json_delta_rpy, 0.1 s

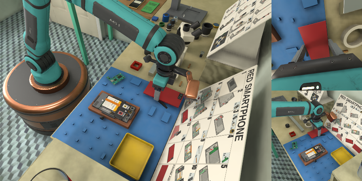R 865 35 23, 0 0 -100, -7 100 0, 76. Camera 1005 -427 639, -30 53 -80, 86 52 2

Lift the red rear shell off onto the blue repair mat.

{"arm": {"position": {"x": -0.5, "y": -0.1, "z": -0.1}, "grip": 0.81}}
